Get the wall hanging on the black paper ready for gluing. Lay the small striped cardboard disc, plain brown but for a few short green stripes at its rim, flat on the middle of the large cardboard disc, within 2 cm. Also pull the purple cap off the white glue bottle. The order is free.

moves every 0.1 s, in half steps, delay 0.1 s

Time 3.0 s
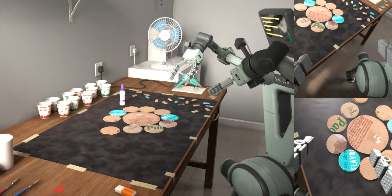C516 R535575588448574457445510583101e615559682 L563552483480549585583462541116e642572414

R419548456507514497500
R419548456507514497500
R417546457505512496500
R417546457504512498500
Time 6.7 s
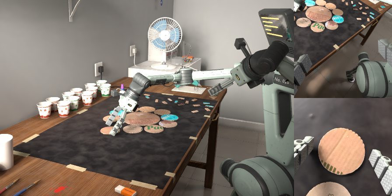C516 R462620549447583486474500596101e548578623 L563552483480549585583462541116e642572414

R497502500501500498506
R497498500500500500490
R499498502500500500490
R500498500500500500488
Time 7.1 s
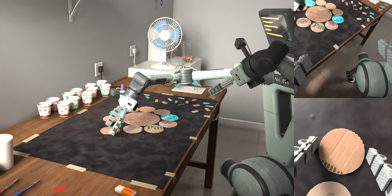C516 R462619549447584486474500596092e548578623 L563552483480549585583462541116e642572414

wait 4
R500502500500500500495
hold
hold
R502482504
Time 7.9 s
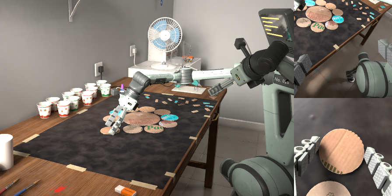C516 R462619549447583486474500596084e548578623 L563552483480549585583462541116e642572414

R509464511500502500500
R530460537500506500500
R551474559500510500500
R562488575500512497500
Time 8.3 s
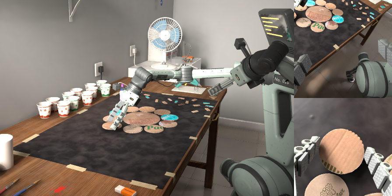C516 R465613553446583487476500597084e550576628 L563552482480549585583462541116e642572414

R567498581500512497500
R570502583500514497500
R570502583500514497500
R567500581502514497500
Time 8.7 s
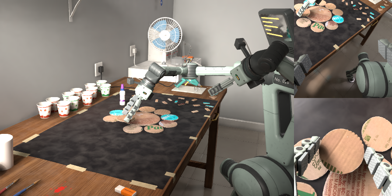C516 R480611570445583491485500599084e559574646 L563552482480549585583462541116e642572414

R562504575502512497500
R549518555500508497500
R531528535500506497500
R514530518
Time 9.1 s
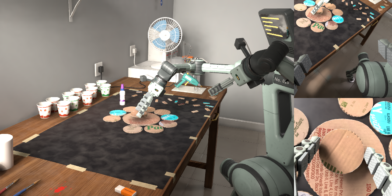C516 R493613586445584496493500600084e571572660 L563552483480549585583462541116e642572414

R505524506
R502514501
hold
R500502500
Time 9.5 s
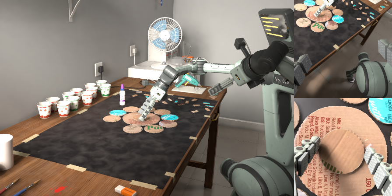C516 R495618588446584497495500600084e573572662 L563552483480549585583462541116e642572414

hold
hold
hold
R500502500500500500514
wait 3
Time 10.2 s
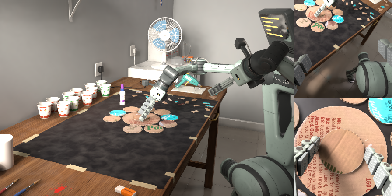C516 R495618588446584497495500600084e573572662 L563552483480549585583462541116e642572414

hold
hold
hold
hold
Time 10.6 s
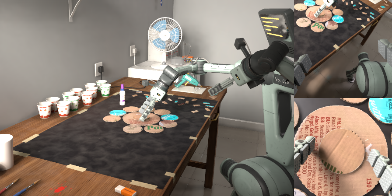C516 R495618588446584497495500600098e573572662 L563552483480549585583462541116e642572414

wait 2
R499480504
R498460513
R496448532498498506500
R494450552498496513500
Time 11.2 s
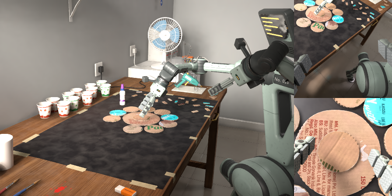C516 R494612590445584497495500600098e574571662 L563552482480549585583462541116e642572414

R493468574498494523500
R493486589495492531472
R494496597495492534500
R494496600495492534500e610454546
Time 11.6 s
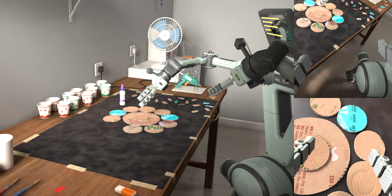C516 R493606607431572492490501599098e590564673 L563552483480549585583462541116e642572414

R494498600495492534500
R493496601495492534500
R494498597495490534500
R491498590495492534500
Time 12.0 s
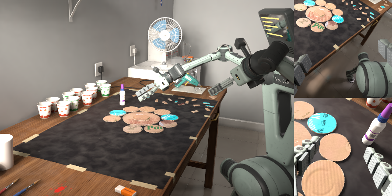C516 R491606629415551485483501599077e612555681 L563552483480549585583462541116e642572414

R482508573496494526500e536542509
R470518552497494518500e509562504 Le500498500
R466522527500496510500
R471520506
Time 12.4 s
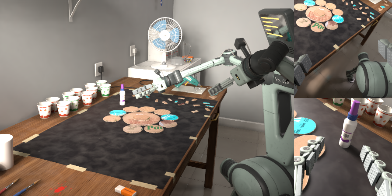C516 R486608644409535479478500597070e620562682 L563552483480549585583462541116e642572414

R484512498
R496502499500502500500
hold
R500500500
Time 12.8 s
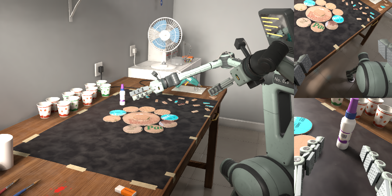C516 R483610644408534479478500597070e617565682 L563552483480549585583462541116e642572414

hold
R498500499
R487502498
R474506496e476512495
R465508494e466516493
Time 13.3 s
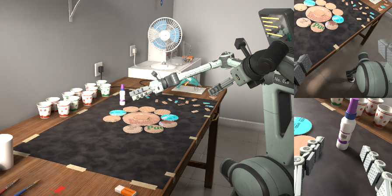C516 R482610644408534479478500598070e616566682 L563552482480549585583462541116e642572414

R460508493e464514491
R459508492
R459508492500500500476
R466508493
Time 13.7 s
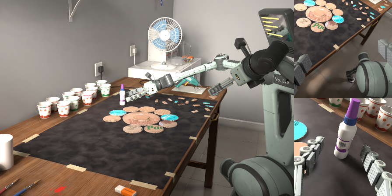C516 R474612642408534479478500597070e608569680 L563552483480549585583462541116e642572414

R476506495
R488502499
hold
hold
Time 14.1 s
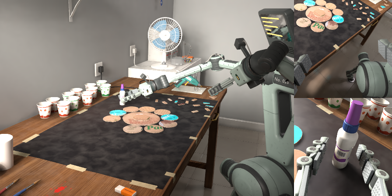C516 R468613641408534479478500597049e602568678 L563552483480549585583462541116e642572414

R501500498500500500477
hold
R500500500
hold
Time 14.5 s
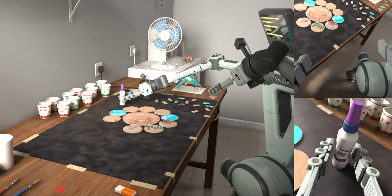C516 R468613641408534479478500597029e602568678 L563552482480549585583462541116e642572414

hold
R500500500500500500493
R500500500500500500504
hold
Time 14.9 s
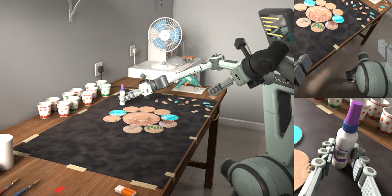C516 R468613641408534479478500597028e602568678 L563552483480549585583462541116e642572414

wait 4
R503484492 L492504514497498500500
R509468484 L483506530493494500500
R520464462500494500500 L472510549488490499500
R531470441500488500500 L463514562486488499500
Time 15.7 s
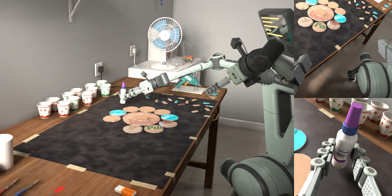C516 R470609639409534479477500597029e603567679 L560553487478552582582464545116e640571415

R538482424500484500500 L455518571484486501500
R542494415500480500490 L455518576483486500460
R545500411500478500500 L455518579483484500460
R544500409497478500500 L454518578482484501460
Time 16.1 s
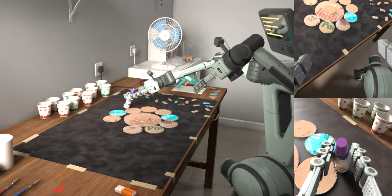C516 R478606622412535467465499594031e606567680 L551557503471562573576469557116e630566419

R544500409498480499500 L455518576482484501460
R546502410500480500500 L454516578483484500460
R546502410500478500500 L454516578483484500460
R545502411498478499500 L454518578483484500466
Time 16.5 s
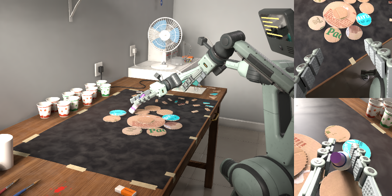C516 R488606602418534454451500587029e606567680 L541561520463571560569478569076e617559428

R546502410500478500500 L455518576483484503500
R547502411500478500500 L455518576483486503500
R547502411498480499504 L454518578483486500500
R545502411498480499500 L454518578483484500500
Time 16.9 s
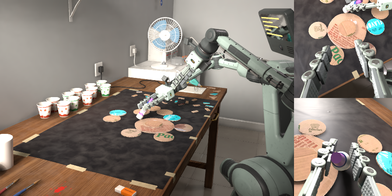C516 R499605582426534442438500579028e602566678 L530565537458578545561488578045e604550442

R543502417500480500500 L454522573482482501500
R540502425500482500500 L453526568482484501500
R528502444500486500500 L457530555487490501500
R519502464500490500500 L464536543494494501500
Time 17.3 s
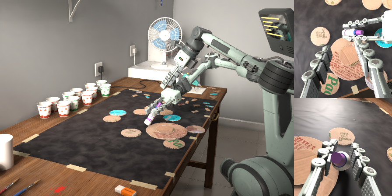C516 R508605565434534432428500570028e594565675 L520570553454584529552499585045e593542463

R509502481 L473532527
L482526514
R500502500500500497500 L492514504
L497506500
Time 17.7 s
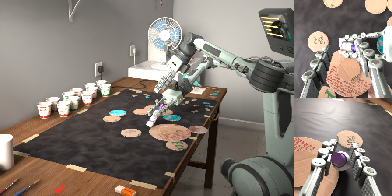C516 R509606561436534431426499567028e592565674 L515576558453584527550500586045e590543472

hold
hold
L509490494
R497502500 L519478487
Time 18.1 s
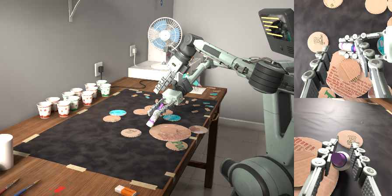C516 R509606562437534431426500567028e592565674 L515576558453584528550500586045e590544472

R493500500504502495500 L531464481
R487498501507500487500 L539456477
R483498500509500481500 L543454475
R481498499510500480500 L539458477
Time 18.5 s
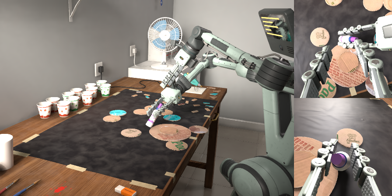C516 R508605561439541432426503568028e591564674 L523568553453584528550500586045e593540466

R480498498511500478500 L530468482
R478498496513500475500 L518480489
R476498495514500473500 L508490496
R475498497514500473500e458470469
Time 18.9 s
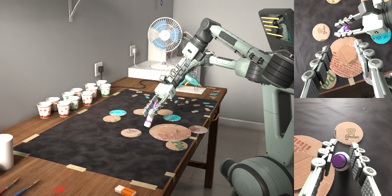C516 R503605561448557437427509568027e584561670 L529562550453584528550500586045e596537461

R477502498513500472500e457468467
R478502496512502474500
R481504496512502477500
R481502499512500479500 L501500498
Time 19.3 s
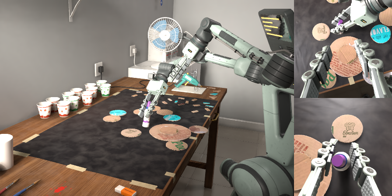C516 R498606560462573443430518569027e575555663 L529561550453584528550500586045e596537462

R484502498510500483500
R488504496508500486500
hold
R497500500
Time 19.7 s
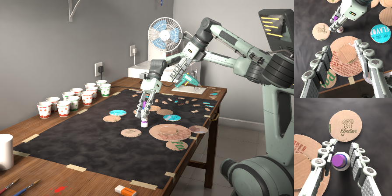C516 R495606559471581448432521570027e568552656 L529561550453584528550500586045e596537461

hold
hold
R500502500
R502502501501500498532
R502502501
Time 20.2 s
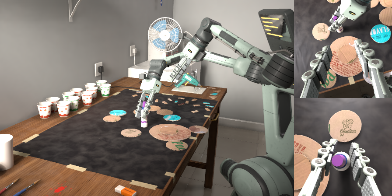C516 R495606559471581448432521571027e568552656 L529561550453584528550500586045e596537461

hold
hold
hold
hold
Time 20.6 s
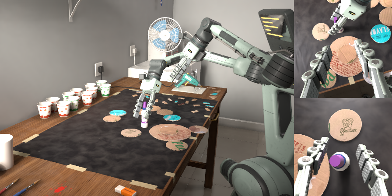C516 R495607560472581449433521571059e568551656 L529561550453584528550500586045e596537461

R500502500499500502500
R500504500496498505500
R502506504495498511500
R505508506490496517500
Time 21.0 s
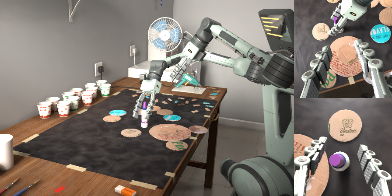C516 R495607560470579447431520570060e568552656 L529561550453584528550500586045e596537461

R507512507485494524500
R507512507484492528500
R507512507484492528500
R507512507484494528500
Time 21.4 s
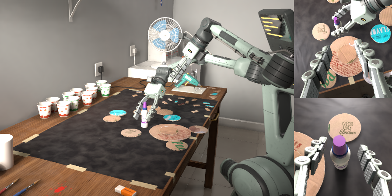C516 R496609561459567438425514565060e575557663 L529561550453584528550500586045e596537461

R507514507484494528500
R508512506486492527500
R508510506487492525500
R505508506490496517500
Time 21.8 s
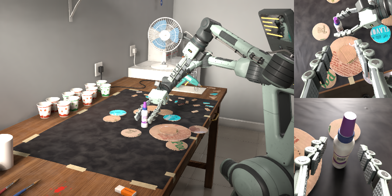C516 R498612563450549429420504559060e582562669 L529561550453584528550500586045e596537461

R504506505495498511500
R502504501498498506500
R500502500
hold
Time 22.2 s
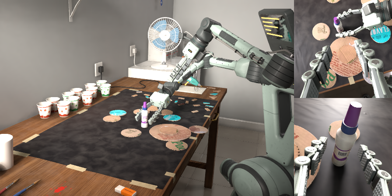C516 R499613563448543426418500558060e585564670 L529561550453584528550500586045e596537461

hold
R500500500500500500460 L486510505500502500500
R500500500500500500460 L470522510500504500500
R500500500500500500460 L454536516500506500500
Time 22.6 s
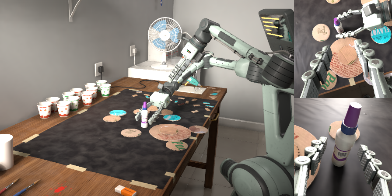C516 R499613563448543426418500558060e584564670 L527563550453584528551500586045e595537462

L443544520500508503500
R500500500500500500466 L436552523500508503500
L435556525500508503500
L444554523500506503500
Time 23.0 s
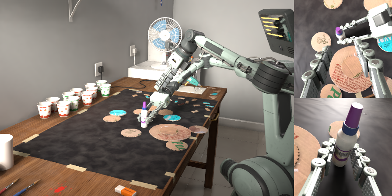C516 R499613563448543426418500558028e585564670 L514573555455584531556500583045e591543468

L456548520
L469538515
L482526511
L491514506
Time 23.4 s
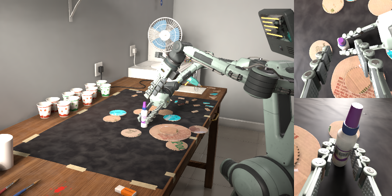C516 R499613563448543426418500558028e585564670 L506583559455583532558500582045e588549476

hold
hold
hold
L492512504
L485524507
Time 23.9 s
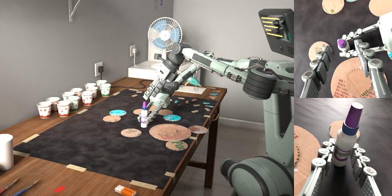C516 R499613563448543426418500558028e585564670 L505584559454583532558501582045e587550477

L480530508
L479532509502500501500
L481528509
L486522505
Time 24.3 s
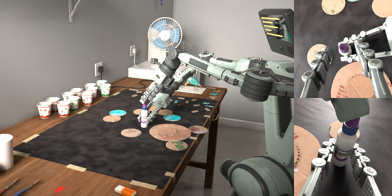C516 R499613563448543426418500558028e585564670 L501590561454583532558500582045e586554480

L493512503
hold
hold
L498500499500500500465
hold
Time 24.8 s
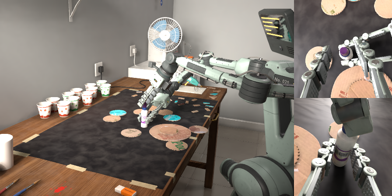C516 R499613563448543426418500558028e585564670 L499593562454583532558500582045e586555481

L499500502
hold
hold
hold
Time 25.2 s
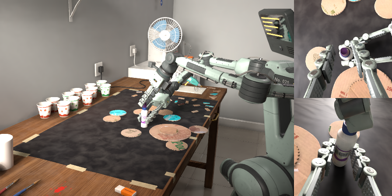C516 R499613563448543426418500558028e585564670 L499593562454583532558500582025e586555482

hold
hold
L501500498500500500495
hold
hold
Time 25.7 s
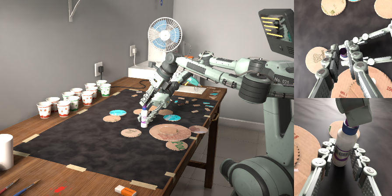C516 R499613563448543426418500557028e585564670 L499593562454583532558500582014e586555482

hold
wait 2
L498494499
L498486499
L500474500
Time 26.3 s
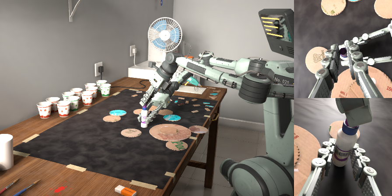C516 R499613563448543426418500557028e584564670 L499593562454583532558500582014e586555482

L500466500
L502464501
L500472500
L499484502
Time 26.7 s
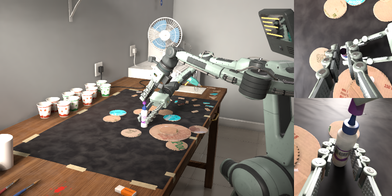C516 R499613564448542426418500558028e585564670 L499586562454583532558500582013e586552483

hold
hold
hold
hold
L499492482
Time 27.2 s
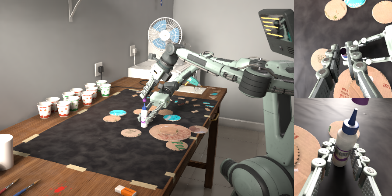C516 R499613564448543426418500558028e585564670 L499584562454583532558500582013e586551483

L497486463
L496490445501496498500
R500498500 L495500432501492498500
R498482506 L493514418500486500500
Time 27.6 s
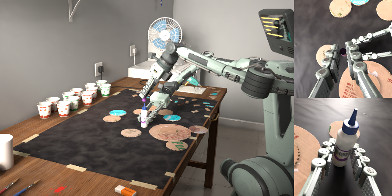C516 R499613563448542426418500558028e585564670 L498582555454583532557500582013e587550478

R494464515500502500500 L493528408500482500500
R485456534500506500500 L492534405500480500500
R478460554500510500500 L492534403500478500500
R472474573500516500500 L493532404498478499500
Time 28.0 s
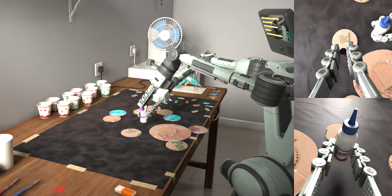C516 R497607568446543427420500559028e588564672 L497587535450582526546500589013e591553464

R467492587500520500500 L494534406498478499500
R463500592499522502500 L493540418500480500500
R463502592500524500500 L494546434500484500500
R463500595500524500500 L497552456498490499500
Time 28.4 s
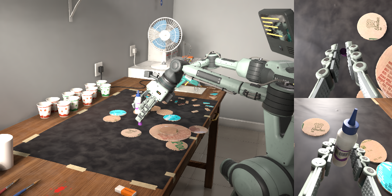C516 R490604585437543435428500570028e596565676 L495595515446582518531500595013e595557453

R463500595500522500500e527510510 L499556474
R463502595500522500500e521510505 L498560489e503524490
R465500593500524500500e518506506 L500556497
R465498593500524500500e512500504 L500540500
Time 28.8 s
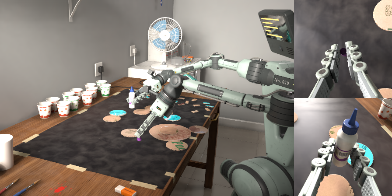C516 R482604606427543447441501581028e602567678 L495608508446583515527500596013e597562450

R466502594500524500500e510504503 L502528501
R465500593502522501500e506504502 L500512500
R466500591502522501500e500500500
R468508581500522500500e498500499
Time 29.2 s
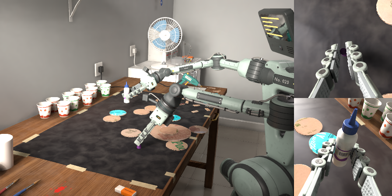C516 R475604626419543460456500590028e604567679 L495614508446583515526500596013e597565450

R473516567500518500500
R483528544500510500500
R492540524
R496538512
